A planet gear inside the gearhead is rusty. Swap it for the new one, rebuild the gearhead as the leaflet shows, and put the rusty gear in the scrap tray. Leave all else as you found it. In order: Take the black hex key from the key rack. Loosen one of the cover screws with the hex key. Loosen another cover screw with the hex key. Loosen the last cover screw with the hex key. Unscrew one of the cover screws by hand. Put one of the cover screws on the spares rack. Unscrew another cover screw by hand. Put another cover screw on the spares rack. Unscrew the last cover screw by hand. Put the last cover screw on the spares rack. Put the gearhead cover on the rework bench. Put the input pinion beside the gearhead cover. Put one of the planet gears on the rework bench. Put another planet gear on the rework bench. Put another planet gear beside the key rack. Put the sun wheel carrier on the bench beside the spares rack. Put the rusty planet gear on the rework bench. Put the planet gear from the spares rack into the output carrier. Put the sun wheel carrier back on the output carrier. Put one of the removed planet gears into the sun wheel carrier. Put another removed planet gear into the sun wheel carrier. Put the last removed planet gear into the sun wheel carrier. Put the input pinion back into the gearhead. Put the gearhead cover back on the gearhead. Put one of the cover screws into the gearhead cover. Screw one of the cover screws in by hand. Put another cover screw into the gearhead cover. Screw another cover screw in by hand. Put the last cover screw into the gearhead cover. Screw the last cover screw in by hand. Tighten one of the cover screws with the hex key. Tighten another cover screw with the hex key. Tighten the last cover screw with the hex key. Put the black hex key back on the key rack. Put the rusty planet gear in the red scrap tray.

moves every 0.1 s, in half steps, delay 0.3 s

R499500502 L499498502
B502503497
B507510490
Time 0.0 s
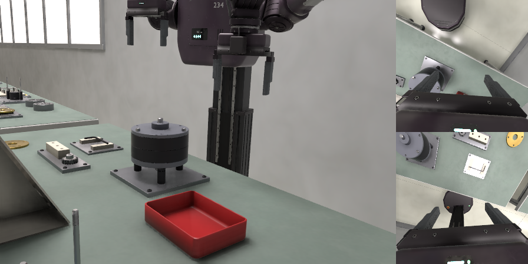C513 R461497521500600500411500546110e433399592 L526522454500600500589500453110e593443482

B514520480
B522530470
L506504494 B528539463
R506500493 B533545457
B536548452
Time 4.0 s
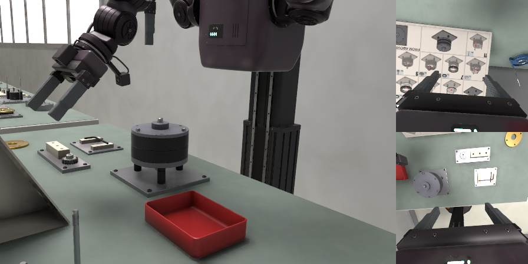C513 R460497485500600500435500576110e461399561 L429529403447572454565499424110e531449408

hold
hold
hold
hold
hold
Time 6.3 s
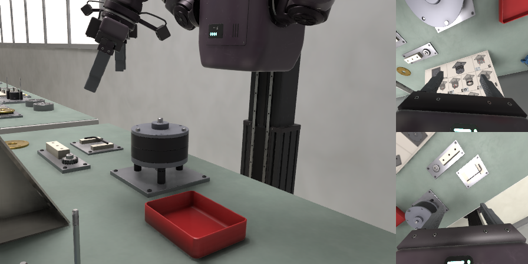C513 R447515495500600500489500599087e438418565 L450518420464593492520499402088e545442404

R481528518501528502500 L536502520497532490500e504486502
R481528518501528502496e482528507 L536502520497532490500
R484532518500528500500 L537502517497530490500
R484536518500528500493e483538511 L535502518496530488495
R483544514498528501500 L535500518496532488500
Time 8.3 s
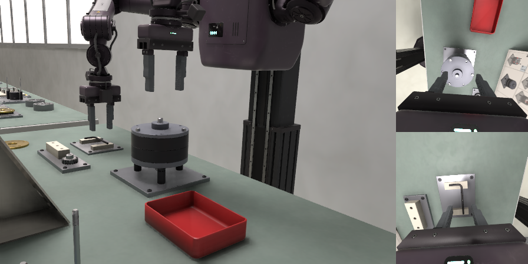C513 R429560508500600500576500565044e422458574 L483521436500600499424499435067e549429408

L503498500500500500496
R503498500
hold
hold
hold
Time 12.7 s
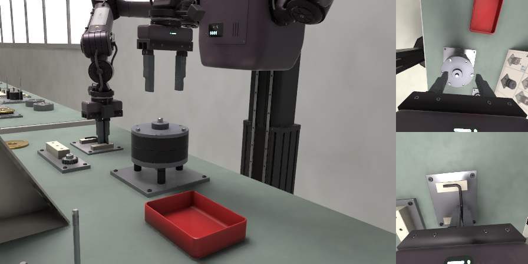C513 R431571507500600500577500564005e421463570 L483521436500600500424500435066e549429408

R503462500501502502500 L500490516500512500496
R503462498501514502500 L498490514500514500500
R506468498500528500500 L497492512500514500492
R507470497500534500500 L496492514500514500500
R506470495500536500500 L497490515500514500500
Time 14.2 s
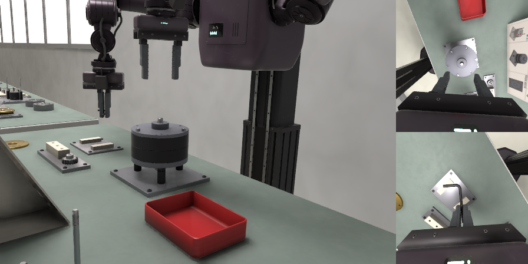C513 R433549505500600500600500503005e422456574 L479515446500600500407500464058e544425413

R513494494505534496500 L500492516500514500500
R511492494505534496500 L498490514500514500500
R512492496505534496500e500490484 L498490514500514500500
R512492496505536496500e502480483 L498490514500514500497
R512492496505536496500 L498490514500514500507
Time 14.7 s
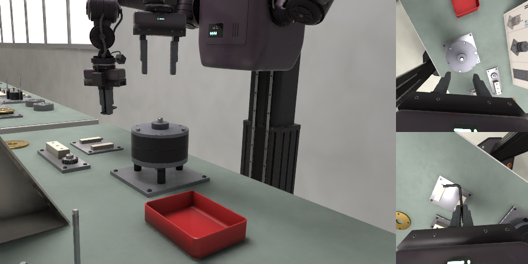C513 R435547504505600504595497469005e422452570 L478513450500600500403500477053e542423416

R512492493503534495500 L498490514501514502500
R512492493505534493500 L497492515501514502500
R512492493506536495500 L497492515500514500497
R513492494505536496500 L498490514500514500507
R512492496505534496500 L500490516500514500500
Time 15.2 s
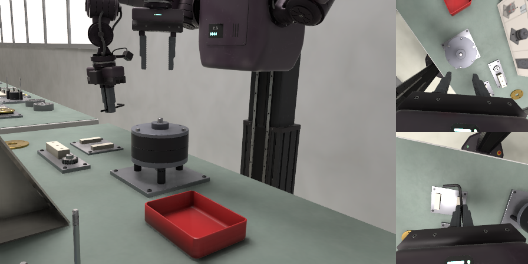C513 R438545502511599505579495439005e422450567 L477510454500600500400500490050e540421418

R513492494505534496500e501498494 L500490516500514500500
R512494493505536496500e502490493 L500490516500514500504
R512492493503536495500 L498490514500514500500
R512492493503534495500 L498492514500514500500
R511492494505534496500 L497494515500512500500
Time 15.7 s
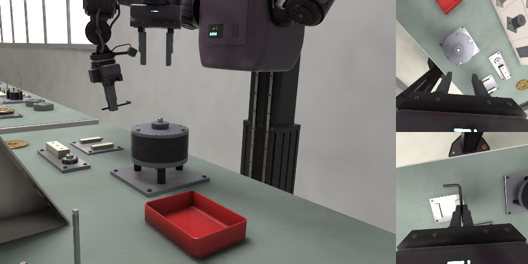C513 R441543501517598506554495416005e422451566 L476508458500600500400500504047e538420421

R511492494505536496500 L496494514500512500500e490490510
R512492493503536495500 L496496514501514502500
R514494492505534493500 L497500515501514502500
R515494490501530489500 L498502514500514500500
R520492489496526483500 L497500512500514500497
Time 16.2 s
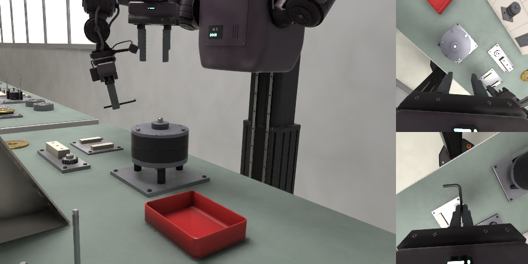C513 R443542499523597503522498403005e422451567 L474506462501600500401501516044e536418424

R521494488491522476500 L496500514500514500507
R523494487487518474500 L494500515500514500500
R523492487486516473500 L494500515500514500500
R523492484486516470500 L496500514500514500500
R522492483486518470500 L497502512500514500500
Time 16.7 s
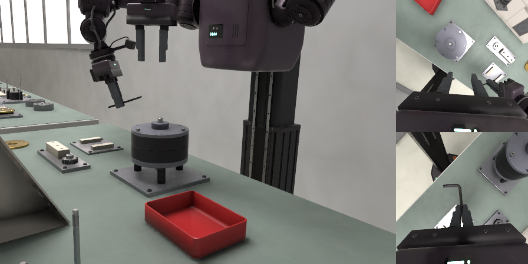C513 R447540496536593494495496400005e422455572 L472507466500600500405500530044e533417426

R522492485488518472500 L497502512501514502497
R522490485488518472500 L496502514501514502500
R522490485485518471500 L496500514500514500506
R520492487485518471500 L496500514500514500500
R520490487488516472500e510514522 L496500514498514501500
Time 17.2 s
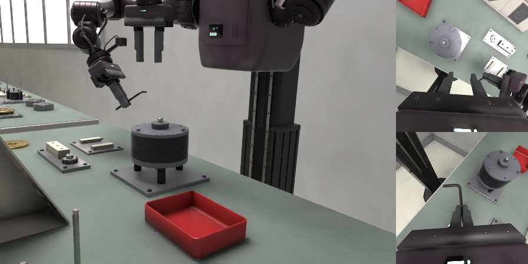C513 R452539492555580478478488403005e424462581 L470507470501600500409501541041e531417429

R519490485488516472500 L497502512498514501500e490494513
R519488485486518470500e512520521 L497500512500514500500
R519490485485518471500 L497500512501514502500
R517492486488518472500 L497504515500514500503
R516488485488518472500 L496500514500514500500
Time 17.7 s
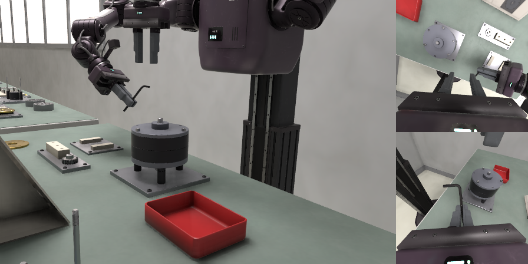C513 R457537489569559459459485410005e427466589 L468508474500600499415500553037e528417433

R517490486486518473500 L496500514500514500497
R516490485486518473500 L497500512500514500500
R516488485486518470500 L497500512500514500493
R514488486486518470500 L496500514501512502500
R514490489488518472500 L496502514501512502500
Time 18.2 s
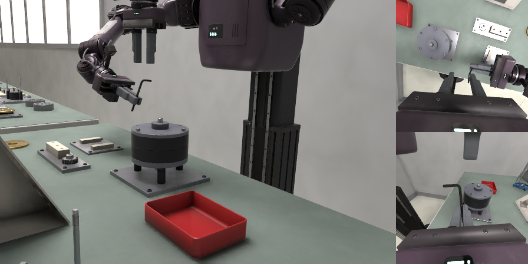C513 R462534484573530439439489421005e430473595 L466508478500600500424501565040e525415436

R512492490490514478500 L497502512500512500500
R509494493493510485500 L501500507500508500500
R505496496497506493500 L501498502
hold
L503500500500500500500
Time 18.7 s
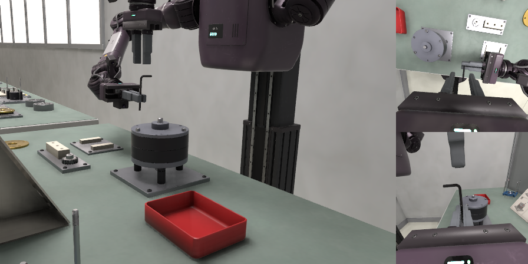C513 R465531481568505427427498432005e432479596 L464509481500600500432500573033e523415439

L503500500
L503500500500500500503
L503504500
L503512500500500500494
L503522500
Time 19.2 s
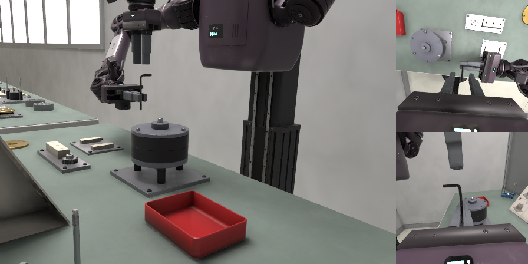C513 R465531480565500424424500435005e432480596 L464509482500600500434500575033e523415439

L503528500500500500487
L503530500
L503530500501502502487
L503528500
L503528500
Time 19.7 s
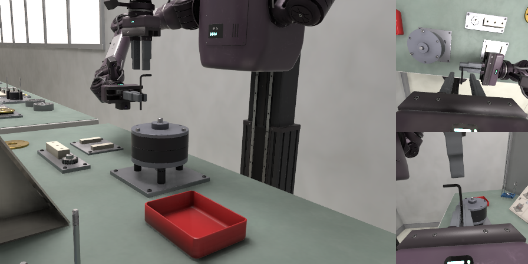C513 R465531480566500424424500434005e432480596 L463513482501600500434501575033e521417439

L503524500
L503516500e491502507
L503508500
L503500500498500501503
hold
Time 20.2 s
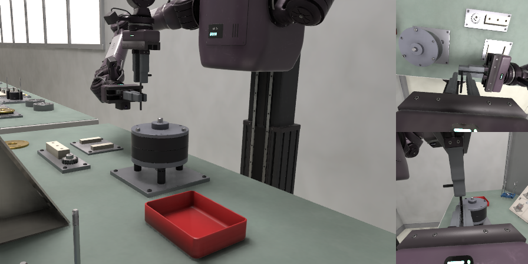C513 R465531480566500424424500434005e432480596 L463521482500600500435500576020e518421438

L504498499500500500500
hold
L503500500500500500503
L503498500500500500495
hold
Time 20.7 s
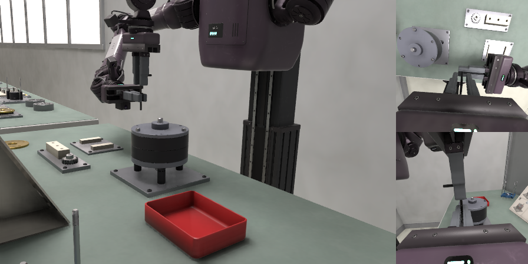C513 R465531480566500424424500434005e432480596 L463522482500600500435500576020e517421439

hold
L504500499500500500505
hold
hold
L503498500
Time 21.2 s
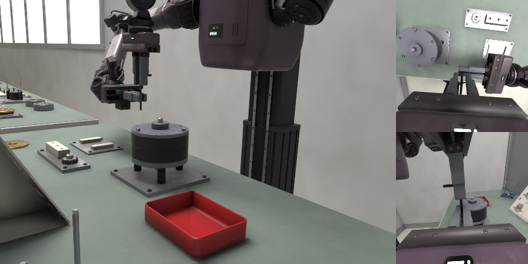C513 R465531480566500424424500434005e432480596 L463522482500600500435500576018e517421439

L503498500500500500482
hold
hold
hold
hold
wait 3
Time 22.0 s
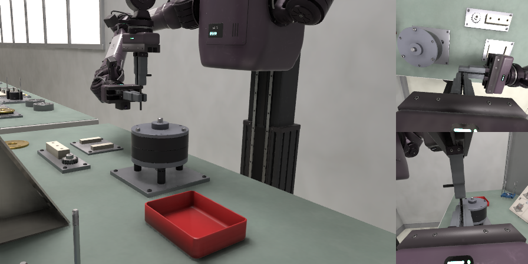C513 R465531480566500424424500434005e432480596 L463522482501600500435501576005e517421439

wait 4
L504498499
hold
hold
R503498500500500500523
hold
hold
L504500499
hold
hold
hold
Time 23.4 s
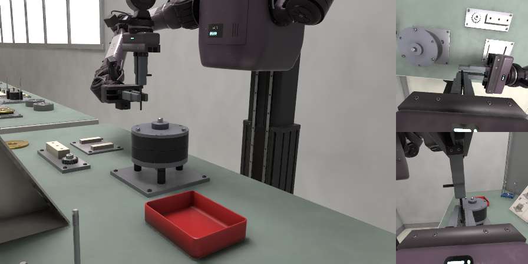C513 R465531480566500424424500434011e432480596 L463522482501600500435500576005e517421439

hold
R496498508 L508498491
R488496517 L513496482
R479496522504500505500 L522494473501500502500
R475494523509500508500 L528492465
R478492515517500515500 L530492461
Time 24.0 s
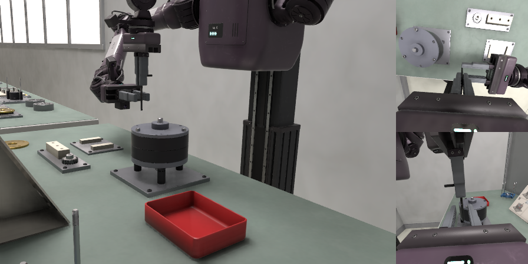C513 R464531481565500424424501435028e432479597 L464522481501600500435501576005e518421438

R481490508521500519500 L527494460
R481490505523500522500 L527498460
R479492506525500521500 L527502460
R479490506525500521500 L527504460
R481490505525500521500 L527504460
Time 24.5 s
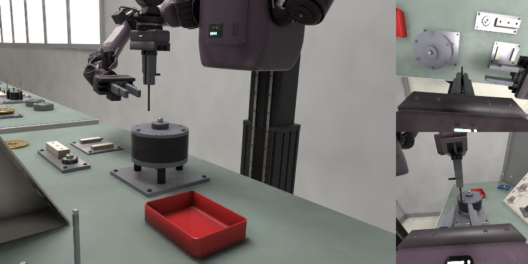C513 R457529485564518425424500435028e435473603 L471521471500600500435500576005e526419430

R485492504521500517500 L523504468
R491494505514500512500 L517502476
L510500490
hold
R501500502
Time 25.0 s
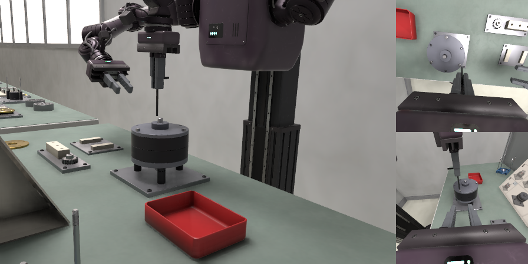C513 R452527487558544432424500435028e437469605 L477522461500600500435500576005e533420423

hold
R504498499501500502500
L505502496
L506504498
hold
